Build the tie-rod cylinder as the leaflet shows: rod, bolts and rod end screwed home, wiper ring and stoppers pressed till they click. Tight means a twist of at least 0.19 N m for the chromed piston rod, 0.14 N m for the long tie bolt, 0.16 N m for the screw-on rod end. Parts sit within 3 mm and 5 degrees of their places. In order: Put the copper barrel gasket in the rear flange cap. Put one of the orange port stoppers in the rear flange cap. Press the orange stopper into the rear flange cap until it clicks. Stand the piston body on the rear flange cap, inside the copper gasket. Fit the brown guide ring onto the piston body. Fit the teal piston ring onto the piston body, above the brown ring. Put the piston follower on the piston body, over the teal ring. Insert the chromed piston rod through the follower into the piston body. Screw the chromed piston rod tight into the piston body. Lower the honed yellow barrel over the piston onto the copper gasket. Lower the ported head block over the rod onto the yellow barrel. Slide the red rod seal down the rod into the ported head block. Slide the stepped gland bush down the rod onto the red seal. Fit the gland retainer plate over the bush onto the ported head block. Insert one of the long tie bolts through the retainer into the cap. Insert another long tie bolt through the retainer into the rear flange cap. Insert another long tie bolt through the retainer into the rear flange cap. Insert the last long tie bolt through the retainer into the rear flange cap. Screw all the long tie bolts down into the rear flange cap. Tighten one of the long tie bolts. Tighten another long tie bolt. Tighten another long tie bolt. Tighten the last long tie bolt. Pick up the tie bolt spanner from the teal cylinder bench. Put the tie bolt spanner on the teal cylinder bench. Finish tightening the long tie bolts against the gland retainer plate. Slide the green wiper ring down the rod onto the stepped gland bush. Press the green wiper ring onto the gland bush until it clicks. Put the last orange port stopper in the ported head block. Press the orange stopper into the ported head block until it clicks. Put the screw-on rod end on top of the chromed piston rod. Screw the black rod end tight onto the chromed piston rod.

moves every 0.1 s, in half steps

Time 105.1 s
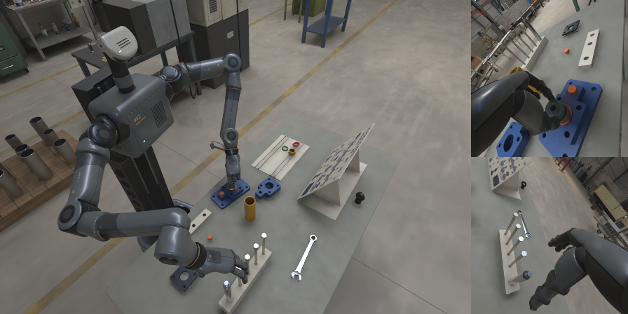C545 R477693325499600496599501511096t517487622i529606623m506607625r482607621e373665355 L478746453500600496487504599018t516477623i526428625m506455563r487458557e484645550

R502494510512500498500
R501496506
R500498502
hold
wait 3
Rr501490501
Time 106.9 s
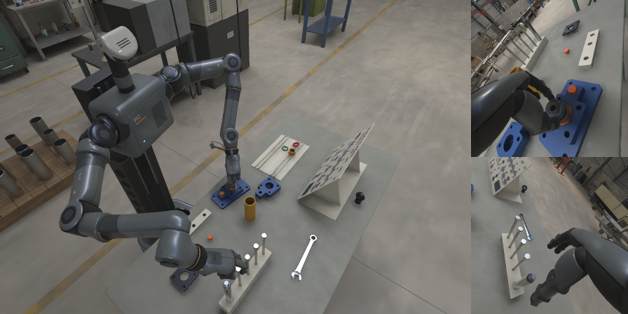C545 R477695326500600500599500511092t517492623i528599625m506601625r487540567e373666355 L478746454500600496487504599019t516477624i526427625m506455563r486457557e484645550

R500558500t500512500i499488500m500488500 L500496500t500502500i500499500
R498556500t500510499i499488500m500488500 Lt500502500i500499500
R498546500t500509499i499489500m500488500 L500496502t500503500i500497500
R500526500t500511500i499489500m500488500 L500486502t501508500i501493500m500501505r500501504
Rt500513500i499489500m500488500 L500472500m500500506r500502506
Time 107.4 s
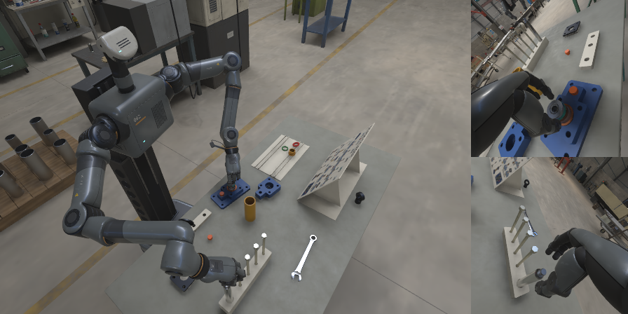C545 R477708326500600500599500511053t517511624i527580625m506580625r487540567e372671356 L478743454500600496487504599028t517483624i526421625m506456566r487459559e483643551

Rt500512500i500495500m500495500 L500464498i500498500m500499507r500501508
Ri499495500m500495500 L498466500m500500506
R498500500t500502500m500497500 L498476500i500501500m500501505r500500504
Rt500498500i500499500m500499500 Lm500501504
Rt500508499i500495499m500495499r500500498 L500498500
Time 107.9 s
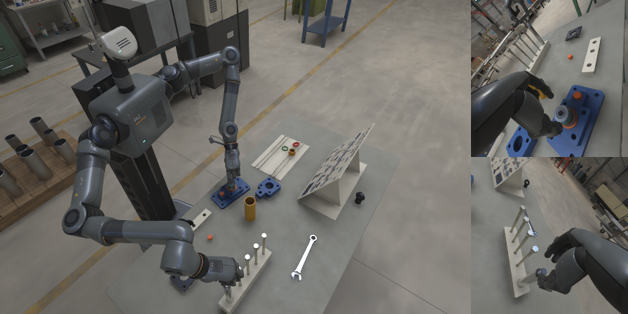C545 R477708326500600500599500511038t517519623i526574625m506574625r487540567e372671356 L478737454500600496487504599032t517487624i526421625m506456574r487460566e483637551

Rt500502500i500499500m500499500r500500499
Rt500506499i500496499m500496499
R503508495t500497500i500501500m500501500r500500501
R508522490i500501500
R509528492
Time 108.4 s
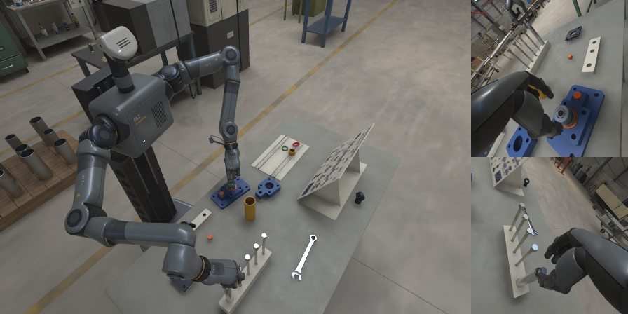C545 R478711325500600500599500511034t517522623i526572624m506572624r487540567e373672357 L478737454500600496487504599032t517487624i526421625m506456575r487460566e483637551

R505528495t500499501
R500530498
R498532500
R498532502
R500528502
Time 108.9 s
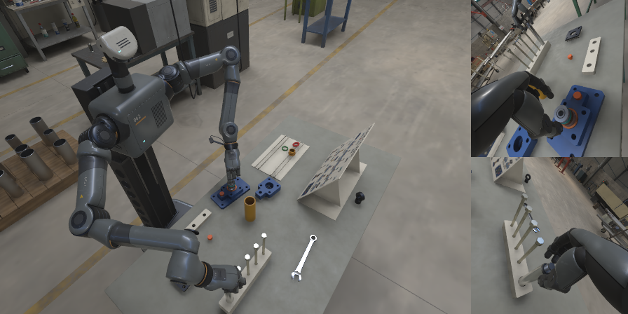C545 R478719325500600500599500511034t517521624i526572624m506572624r487541567e374675358 L478737454500600496487504599032t517487624i526421625m506456575r487460566e483637551

R500524500
R500516500
R500508500
hold
R500500500
hold
Rt500502499
Rt500506499i500496500m500496500
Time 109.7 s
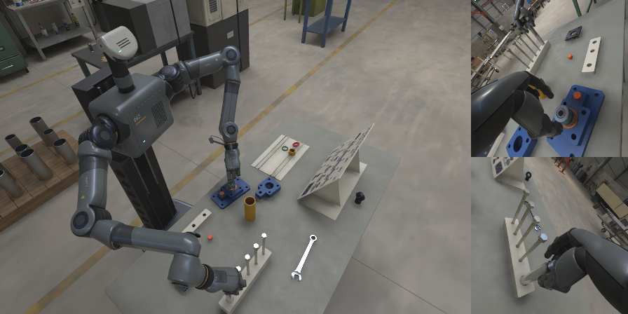C545 R478722325500600500599500511034t517522624i526572624m506572624r487541567e374676359 L478737454500600496487504599032t517487624i526421625m506456575r487460566e483637551

R498502500t500506500
Rt500504500i500496500m500496500
R498502500t500503500i500496500m500496500
R498502500t500503500i500496500m500496500
R498504500t500503500i500496500m500496500
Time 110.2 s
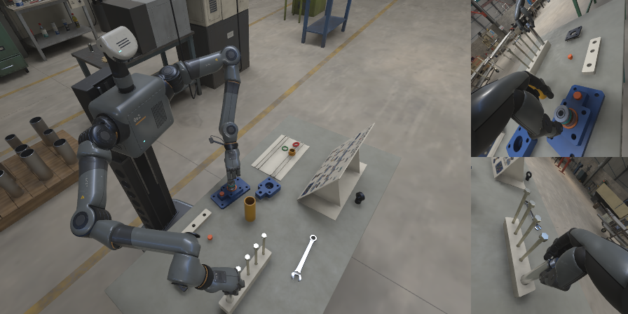C545 R478723325500600500599500511023t517527623i525567625m506567624r487541567e374676359 L478737454500600496487504599032t517487624i526421625m506456575r487460566e483637551

Rt500503500i500496500m500496500
Rt500499500i500495500m500501500
Rt500507498i500497499m500498499
Rt502520494i499493497m500492497r500500497
Rt502524492i499491497m500490496
R500488500t502521493r500500497
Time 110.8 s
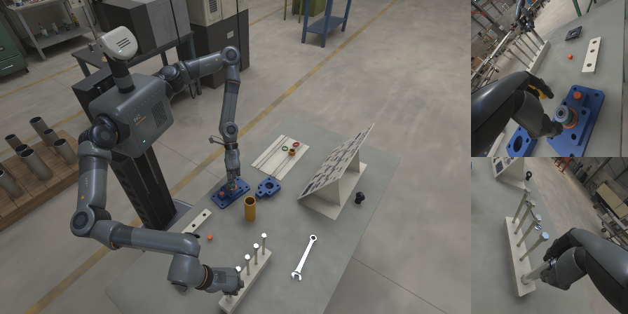C545 R478723325500600500599500511016t517531623i525563624m506564624r487541565e374677359 L478737454500600496487504599032t517487624i526421625m506456575r487460566e483637551

R500470500t502521493i499490497m500490496r500500497
R500444498t503522492i499489496m500489495r500500497
R500424500t503526490i499487495m500487494r500500497
R498424502500500500500t504528488i499486495m500486494r500500497e502468487
R498438502t504530487i499485494m500485493e504472489
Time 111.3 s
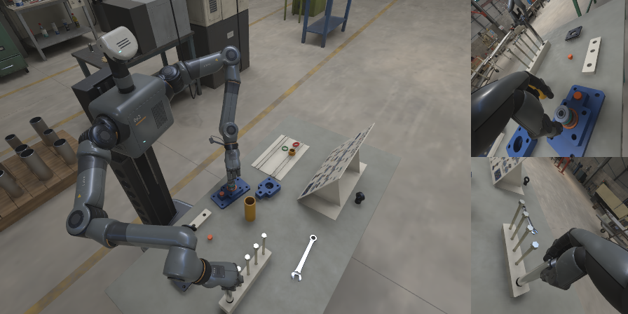C545 R478711325500600500599500511016t517531623i525563624m506564624r487541560e373672357 L478737453500600496487504599032t517487624i526421625m506456575r487460566e483637551

R500462500r500501497e501484496
hold
hold
Rr500501499
hold
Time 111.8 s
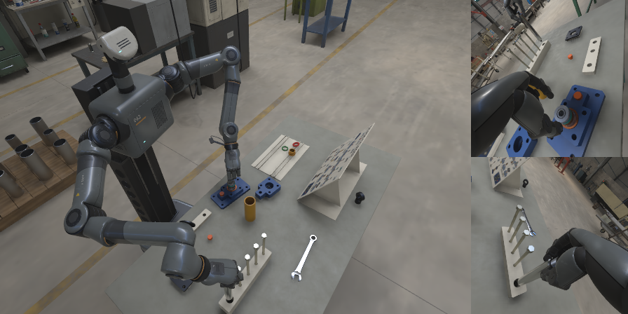C545 R478707324500600500599500511015t517532623i525563624m506564624r487542557e374670356 L478737453500600496487504599032t517487624i526421625m506456575r487460566e483637551

hold
R499492504
R499492504
hold
hold
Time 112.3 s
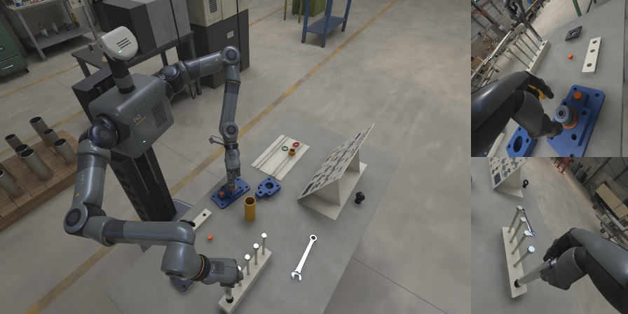C545 R478706325500600500599500511015t517532623i525563624m506564624r486542557e374670356 L478737453500600496487504599032t517487624i526421625m506456575r487460566e483637551

R498492502 L498498502
R498482502e500486498 L498488502e501482496
R498464502e500470500 L498470502e501466494
R498448502e502456500 L500456500e502456498
R498446502e502450500 L498452502e500454500
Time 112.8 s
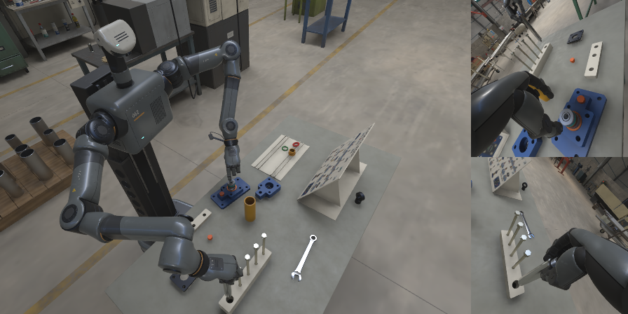C545 R478699325500600500599500511015t517532623i525563624m506564624r486542557e373664356 L478730453500600496487504599032t517487624i526421625m506456575r487460566e483630550

R498450502e500452500 L498454502e500456500
R498460502e500460500 L498464502e500464500
R498476502e500480500 L498482502e502480498
Re502494500 Le498494500
hold
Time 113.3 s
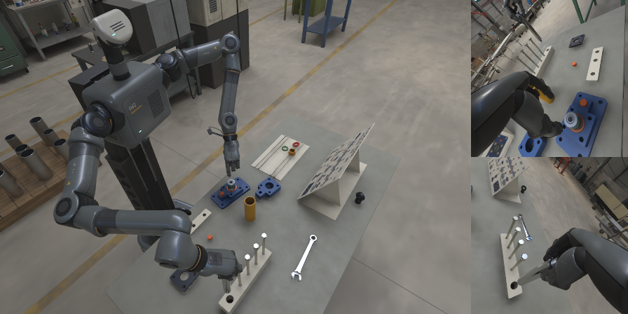C545 R477693325500600500599500511015t517532623i525563624m506564624r486542557e373657356 L478724453500600496487504599032t517487624i526421625m506456575r487460566e483623550

R500492500
hold
hold
R492494522 L506500501501500506500
R483494548500498500500 L516504501501502514500
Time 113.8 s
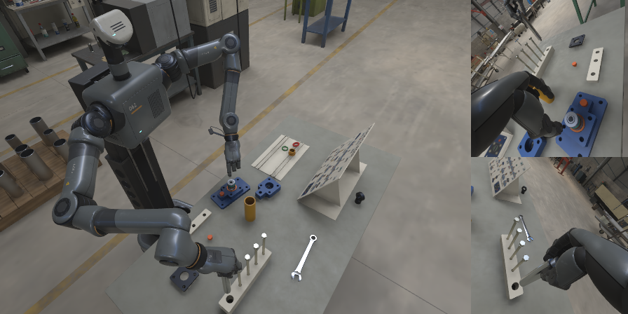C545 R477693328500600500599500511015t517532623i525563624m506564624r486542557e372657356 L479724453497600497487503599032t517487624i526421625m506456575r487460566e483622550

R474494574 L526508499502502522500
R467494594 L535510499502502530500
R465492603500498500500 L538510499503502534500
R467494604 L540510496503502534500
R472494605 L540510496503500534500
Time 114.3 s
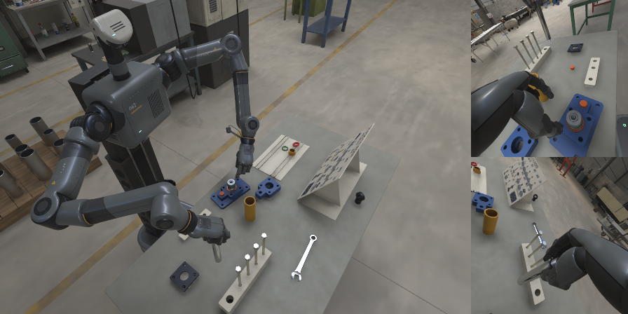C545 R468693354500600500599500512015t517532623i525563624m506564624r486542557e357657356 L488727453468595499489497599032t517487624i526421625m506456575r487460566e486618538

R476496607500498502500 L540512498503500534500
R480494608t505529488m500484493 L540512498502502532500e510530449
R485494611500498500500 L538514499502502532500e508544460
R489494610 L538514499503502534500e507560462
R495494609502496500500 L536514499503502534500e505572462
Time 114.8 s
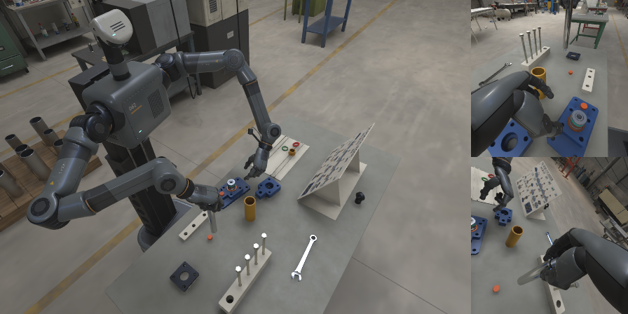C545 R463693383500600499599501514015t518532623i525563624m506564624r486542557e353658357 L498730452440580501492492599032t517487624i526421625m506456575r487460566e489627524

R501494610 L532512498501500528500e500568469
R503494609500498502500 L524510499502500520500e498556478
R507494611500498502500 L513504502502500512500
R511496610500496500500 L502500502
R517494609
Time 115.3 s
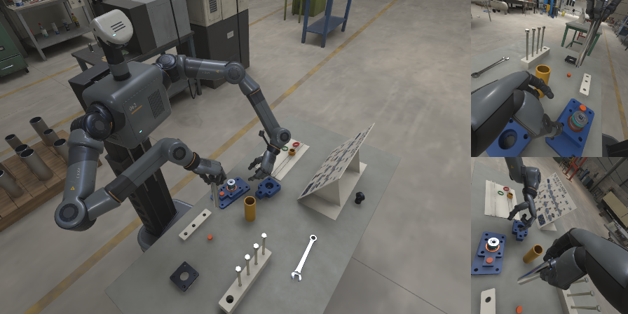C545 R465693412499600499599501516015t518531623i525563624m506564624r486542557e367667360 L502732452429571503494490599032t517487624i526421625m506456575r487460566e488639519

R521494608
R527494607500498500500
R531494606
R532494604500496500500
R534494601
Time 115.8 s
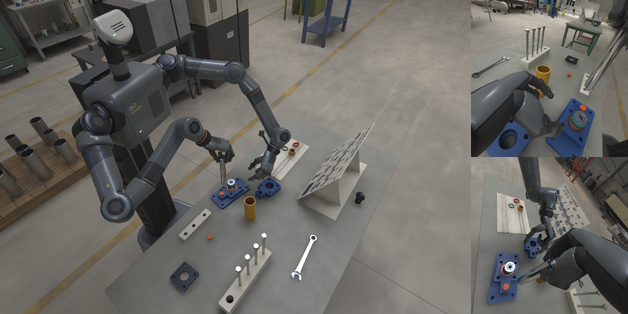C545 R473693441498600499598502518015t518531623i525563624m506564624r486542557e393675370 L502732452429571502494490599032t517487624i526421625m506456575r487460566e488639519

R529494588
R522494569
R512494539
R503494514
hold
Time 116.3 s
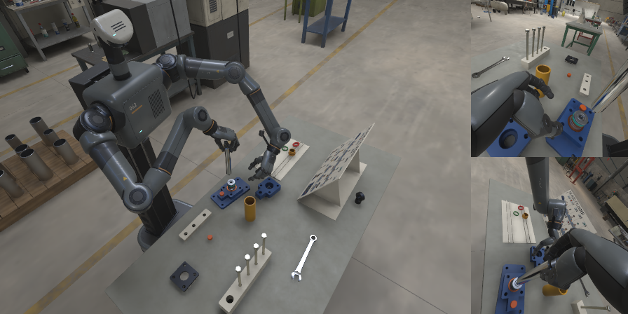C545 R477692454498600499598502518015t518531623i525563624m506564624r486542557e406676379 L503732452429571502493490599032t517487624i526421625m506456575r487460566e488639519

hold
Rt503529488
hold
R500496500
hold
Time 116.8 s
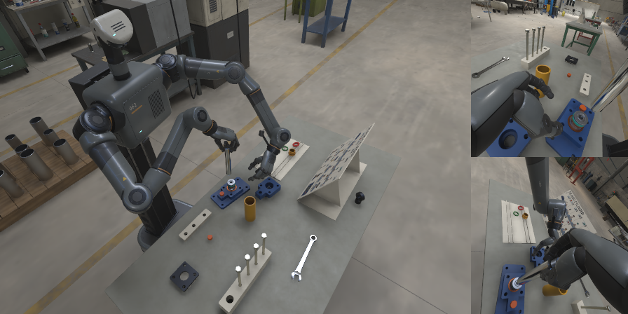C545 R477693454498600499598502518015t517531623i525563624m506564624r486542557e406676379 L502732452429571502494490599032t517487624i526421625m506456575r487460566e488639519

R498496498 L498498500
R498496498
hold
hold
R500502500
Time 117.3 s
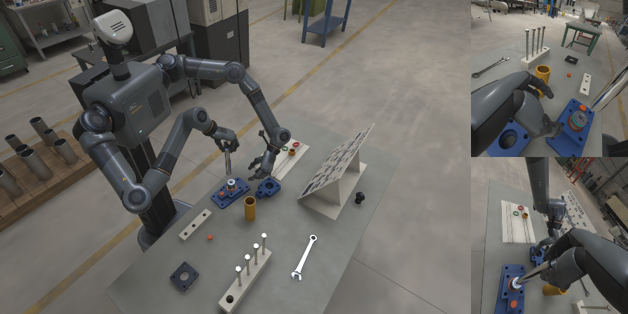C545 R477693453498600499598502518015t517531623i525563624m506564624r486542557e405676379 L502732452430571502494490599032t517487624i526421625m506456575r487460566e488639519

R502512500
R504522497
R506526497
R506524497
R504520499
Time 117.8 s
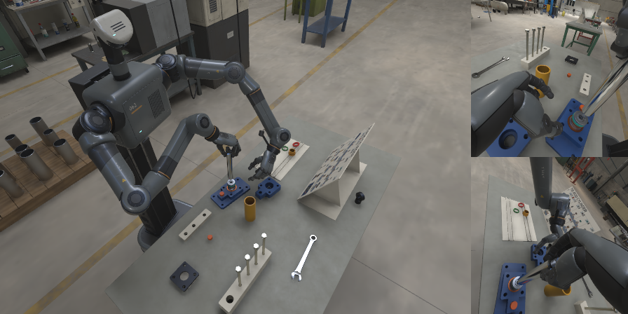C545 R479700453498600499598502518015t517531623i525563624m506564624r486542557e403678379 L502732452429571502493490599032t517487624i526421625m506456575r487460566e488639519

R502514500
R500506500
hold
hold
hold
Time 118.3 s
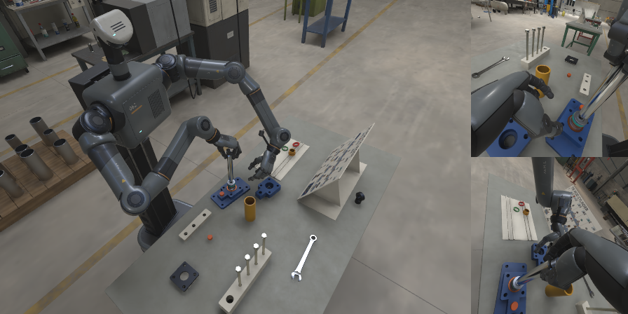C545 R479702453498600499598502518015t517531623i525563624m506564624r486542557e402679379 L502732452429571502493490599032t517487624i526421625m506456575r487460566e488639519

R500502500
R500508500
R498510500
R498508500
R500504500
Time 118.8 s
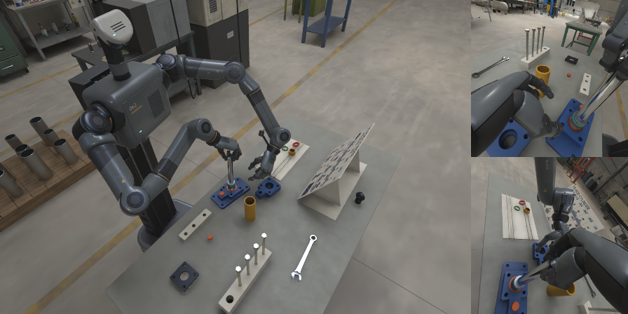C545 R479705453498600499598502518015t517531623i525563624m506564624r486542557e401680379 L502732452429571502493490599032t517487624i526421625m506456575r487460566e488639519

R500502500t502528488i499486495m500484492
Rt503530487i499485495m500484493
hold
Rt504530487
hold
L498502500
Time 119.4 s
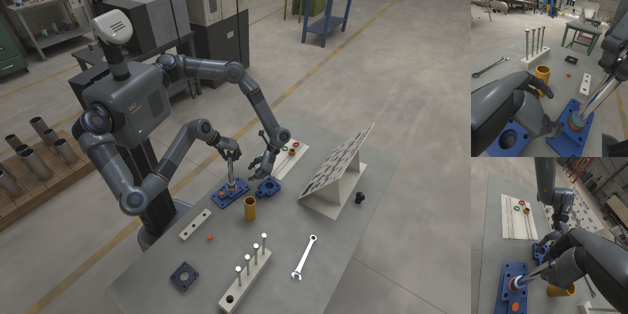C545 R479705453499600499598501518014t517532623i525562624m506564624r486542557e401680379 L502732452430571502493490599032t517487624i526421625m506456575r487460566e488639519

L486514501e500512510
L472528501e500522518
L456542504e499530525
L445552502e496540529
L447552502e493542526
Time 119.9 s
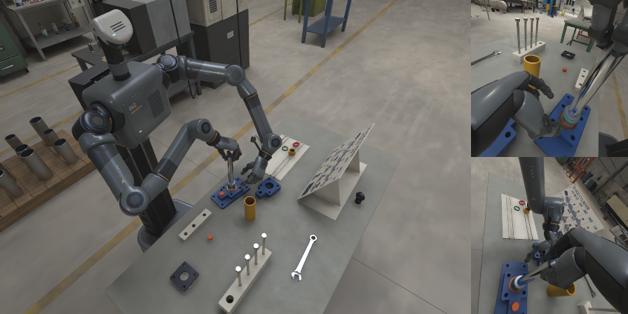C545 R479705453499600499598501518015t517532623i525562624m506564625r486542557e401680379 L492742452429571503494490599032t517487624i526421625m506456575r487460566e488645524

L453546501
L460540502
L462536501
L470530502
L476524501
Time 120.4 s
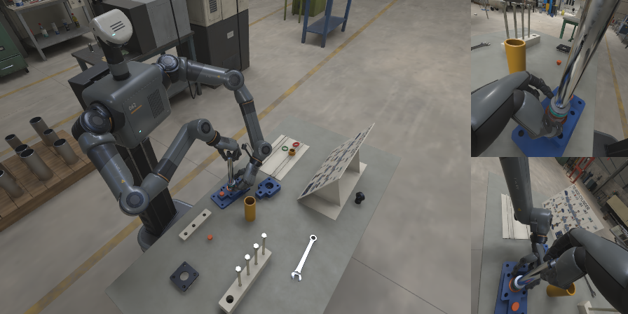C545 R479705453499600499598502518015t517532623i525562624m506564625r486542557e401680379 L482751453429571503494490599032t517487624i526421625m506456575r487460566e486652527

L484516501
L488510500
L494506501
L498502500
hold
hold
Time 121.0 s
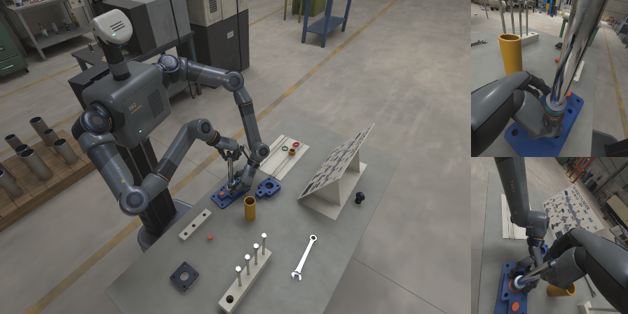C545 R479705453499600499598502518015t517532623i525562624m506564625r486542557e401680379 L480754453430571502494490599032t517487624i526421625m506456575r487460566e486654527

hold
Lt500497500i500503500
Lt500495500i500505500
hold
Lt500496500i500505500
Lt500496500i500505500
Li500505500
Lt500496500i500500501
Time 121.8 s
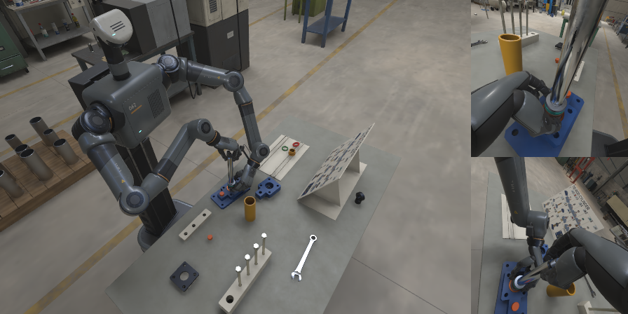C545 R479705453499600499598502518015t517532623i525562624m506564625r486542557e401680379 L480754453430571502494490599021t517480624i526427626m506456575r487460566e486654527

Lt499500500i500501500
Lt500492499i499509498m500500499r500500499
Lt501484497i498518495m500500497r500500497
Lt502478495i498523493
Lm500500497r500500497
Lt503477494i498523493m500500497r500500497
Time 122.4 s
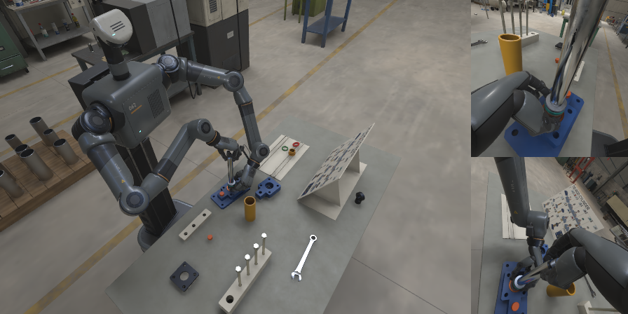C545 R479705453499600499598502518015t517532623i525562624m506564625r486542557e401680379 L479754453429571502493490599019t516478624i526430625m506456572r487460563e486654527

Lm500500497
L500500500m500500497r500500497
Lm500500497r500500497
hold
Lm500500497r500499498
Rt505532486
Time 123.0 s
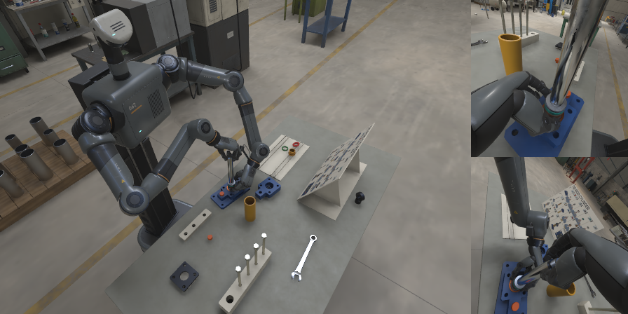C545 R479705453499600499598502518015t517532623i525562624m506564625r486542557e401680379 L480754453430571502493490599018t516478624i526430625m506456566r487459558e486654527

hold
Lm500499498r500499499
L500502498
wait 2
R496500499
R494500499500506500500t505533485i499483494m500482492
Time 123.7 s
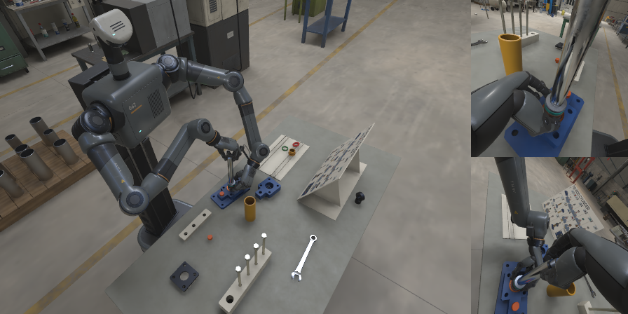C545 R479705453499600499598502518015t518532623i525562624m506564625r486542557e401680379 L480754452429571502493490599019t516478624i526431625m506455563r487458557e486654527

R496500501498542500500 L500500500
R500500502498580500500e531528557
R505500503498598500500t504534484
R505498503498598498500
R500498502498576498500e535516566
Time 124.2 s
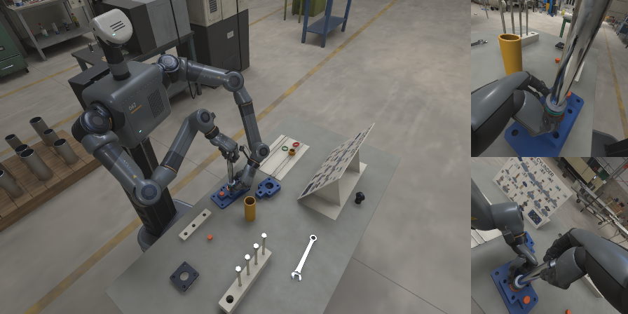C545 R479705453499600499588501453015t518532623i525562624m506564625r486542557e408687395 L480754453429571503494490599019t516478623i526430625m506455563r487458557e486654527

R501498504498548500500e544472516
R502500502500534500500e570406464 Lt505478494r500499499
R502500498500532500500e575380457
R501500496498534502500e561394478
R502500500500538502500e553408500
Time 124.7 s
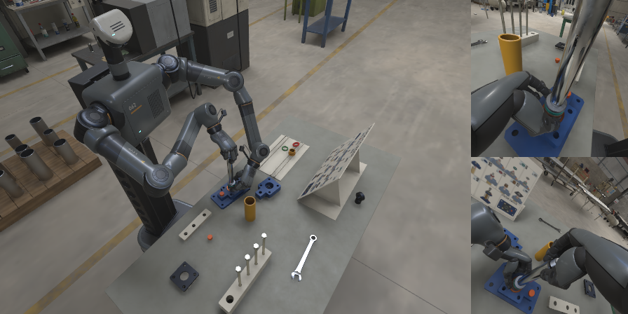C545 R479705453499600499565500424015t517532623i525562624m506564625r486542557e424666392 L480754452430571503494490599019t516478623i526431625m506455563r486457556e486654527

R502500500500558502500e561390521
R502500498498580500500e561384541
R504500497498560500500e538426537
R502500500500524502500
hold
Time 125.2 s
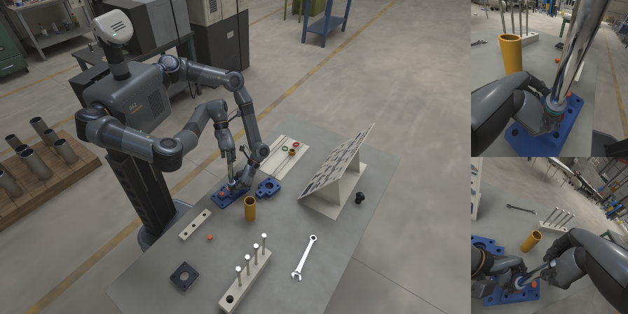C545 R480705453499600498522499402015t517532623i525562624m506564625r486542557e435645399 L480754453429571502494490599018t516478623i526430625m506455563r486457556e486654527

hold
R500496498500500500500
hold
hold
hold
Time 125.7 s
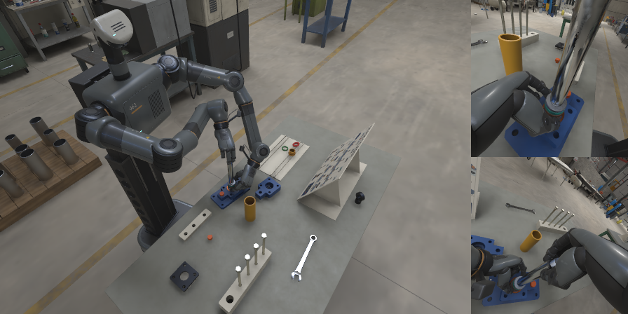C545 R480705452498600499522499402015t517532623i525562624m506564625r486542557e435646399 L480754453429571503494490599019t516478623i526430625m506455563r486457556e486654527

hold
hold
R500496500 Lt506478494i498523492
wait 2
R498500500t504528489i499485495m500485494
Rt501511497i500494498m500494498
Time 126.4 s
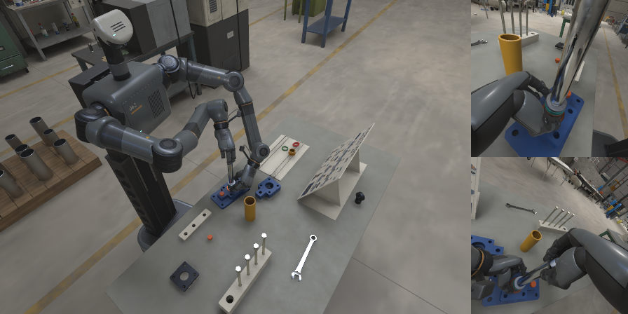C545 R480705452499600499522499402015t517532623i525562625m506564625r486542557e434646398 L480754452430571503494490599019t517478623i526430625m506455563r486457556e486654527

Rt500499500i500501500m500501500
Rt500499500
Rt500499500i500502500m500502500
Rt500499500i500502500m500502500
Rt500495500i501505500m500505500r500500501 L500500500
